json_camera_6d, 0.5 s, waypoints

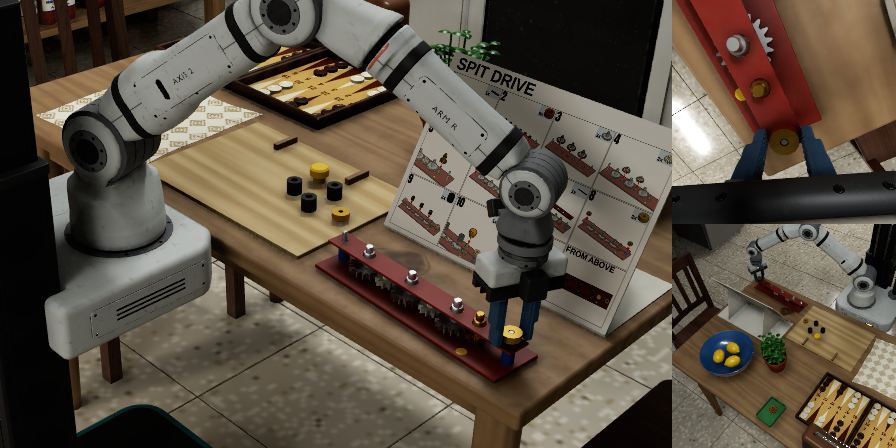R 232 144 1484, -4 86 50, 93 -15 34, 35. Base. Camera 920, 3 -86 -50
{"arm": {"position": [0.232, 0.144, 1.484], "rotation": [-0.365, -0.482, 0.796, 0.930, -0.148, 0.337], "gripper": 0.035}, "base": [0.000, 0.000, 0.000]}

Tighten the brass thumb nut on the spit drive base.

{"arm": {"position": [0.232, 0.143, 1.483], "rotation": [-0.728, -0.369, 0.577, 0.684, -0.338, 0.647], "gripper": 0.019}, "base": [0.000, 0.000, 0.000]}
